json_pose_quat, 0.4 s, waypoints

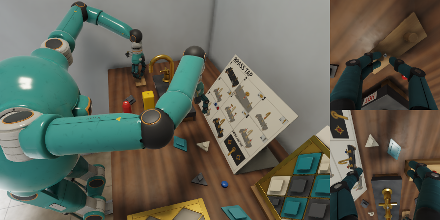R 557 -79 151, 0 0 -100, -100 -1 0, 104, tips 0 -61 146, 12 60 147, -12 60 147. L 415 429 42, 0 0 -100, 70 72 0, 17, tips 0 18 146, 12 -16 147, -12 -16 146. Base. Camera 342 -656 692, 15 74 -65, 98 -21 -2
{"right": {"position": [0.557, -0.079, 0.151], "rotation": [0.000, -0.711, 0.704, 0.000], "gripper": 0.104, "thumb": [0.000, -0.061, 0.146], "index": [0.012, 0.060, 0.147], "middle": [-0.012, 0.060, 0.147]}, "left": {"position": [0.415, 0.429, 0.042], "rotation": [0.001, 0.376, 0.927, -0.001], "gripper": 0.017, "thumb": [0.000, 0.018, 0.146], "index": [0.012, -0.016, 0.147], "middle": [-0.012, -0.016, 0.146]}, "base": [0.000, 0.000, 0.000]}

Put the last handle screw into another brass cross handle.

{"right": {"index": [0.012, 0.060, 0.146], "middle": [-0.012, 0.060, 0.146]}, "left": {"position": [0.417, 0.431, 0.030], "gripper": 0.016, "middle": [-0.012, -0.016, 0.147]}, "base": [0.000, 0.000, 0.001]}
